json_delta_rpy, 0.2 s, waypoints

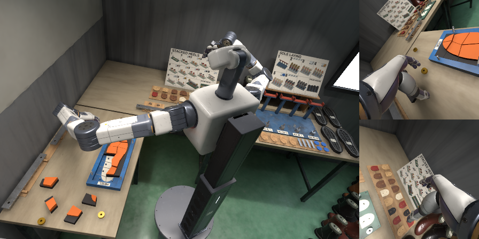R 538 -317 377, 0 0 -100, 100 0 0, 96, tips 15 -12 123, 21 106 124, 4 106 125, -13 107 122, -28 104 102. L 471 495 83, -3 -6 -100, -34 94 -5, 84, tips 15 3 124, 24 -96 126, 7 -96 125, -10 -40 66, -21 -40 59. Camera -471 631 1066, 57 -46 -68, -50 -85 16

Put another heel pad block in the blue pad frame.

{"right": {"position": {"x": -0.1, "y": 0.0, "z": 0.0}}, "left": {"position": {"x": 28.5, "y": 13.6, "z": 1.0}, "rotation": {"roll": 0.9, "pitch": -0.6, "yaw": 9.6}, "thumb": {"thumb_x": 0.1, "thumb_y": -0.1, "thumb_z": 0.0}, "index": {"index_x": 0.0, "index_y": -0.2, "index_z": 0.0}, "middle": {"middle_x": 0.0, "middle_y": -0.2, "middle_z": 0.0}, "ring": {"ring_x": 0.0, "ring_y": 0.1, "ring_z": 0.0}, "little": {"little_x": 0.1, "little_y": 0.0, "little_z": 0.1}}}
